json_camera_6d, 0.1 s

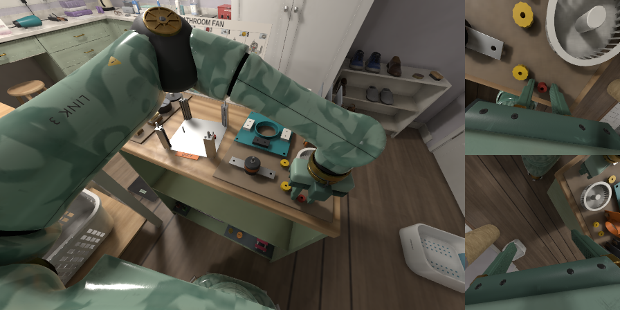R 424 -9 198, 0 63 78, -72 -54 44, 110. L 182 108 403, 0 63 77, 97 19 -16, 32. Base. Head 14 51. Camera 1261, 0 -63 -78
{"right": {"position": [0.424, -0.009, 0.198], "rotation": [-0.697, 0.557, -0.451, -0.717, -0.540, 0.441], "gripper": 0.110}, "left": {"position": [0.182, 0.108, 0.403], "rotation": [0.246, -0.750, 0.614, 0.969, 0.189, -0.158], "gripper": 0.032}, "base": [0.000, 0.000, 0.000], "head": [0.249, 0.887]}

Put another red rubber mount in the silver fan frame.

{"right": {"position": [0.424, -0.009, 0.198], "rotation": [-0.697, 0.557, -0.451, -0.717, -0.540, 0.441], "gripper": 0.110}, "left": {"position": [0.181, 0.107, 0.403], "rotation": [0.246, -0.750, 0.614, 0.969, 0.189, -0.158], "gripper": 0.028}, "base": [0.000, 0.000, 0.000], "head": [0.249, 0.887]}
